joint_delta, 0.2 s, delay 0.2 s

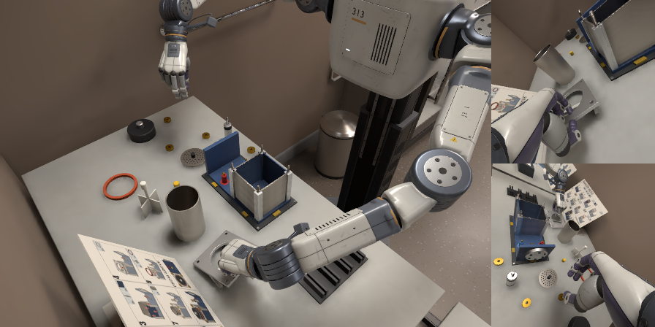R joints 10 91 -13 113 104 -52 -24, 459 -378 1098, 0 0 -100, 75 66 0, 28, tips 15 25 124, 23 69 125, 6 68 125, -10 41 66, -21 39 59. L joints 68 19 -83 43 116 -58 -76, 659 85 911, 1 -7 -100, -11 99 -7, 2, tips 18 -36 103, 18 -62 110, 6 -43 63, -9 -41 57, -20 -38 54. Torso joints 808. Base. Camera 907 404 1678, -46 -53 -71, -73 68 -3

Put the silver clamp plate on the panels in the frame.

R499503499501502503499501t500500500i500500500m499501500r500500500l500500500 L507508501517497497515498t503481490i506523483m500500500r500500500l501500500
